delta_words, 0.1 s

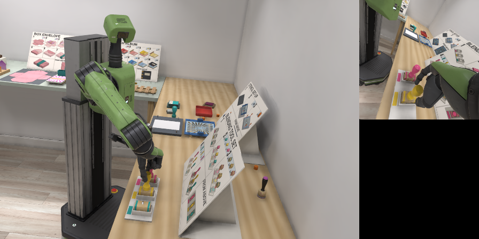R -56 577 877, -2 100 1, 46 0 89, 17, tips 5 25 124, 26 68 125, 7 45 70, -11 42 62. Base. Camera 675, 4 39 92, 100 -10 0

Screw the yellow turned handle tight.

R close 12t494510500i505491499m500500500r500500500 B500500500
